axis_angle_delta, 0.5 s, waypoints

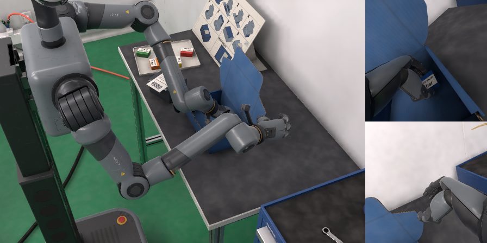R 674 -210 207, 37 80 -48, 90 -43 -2, 46, tips 17 15 123, 26 78 125, 6 78 125, -15 79 121. L 583 -53 21, 0 0 -100, -100 0 0, 36, tips 17 -20 123, 26 -73 125, 6 -73 125, -14 -43 57. Base. Camera 51 -1138 1271, 22 67 -70, 94 -33 -2

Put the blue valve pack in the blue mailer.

right position: 0.0 0.0 0.0; gripper: 4.6; thumb: 0.0 0.0 0.0; index: 0.0 0.0 0.0; middle: 0.0 0.0 0.0; ring: 0.0 0.0 0.0
left position: -0.2 -0.1 0.0; gripper: 2.2; thumb: 0.2 -1.8 -0.3; index: -0.1 0.9 -0.2; middle: 0.0 0.9 -0.3; ring: 0.0 0.0 0.0
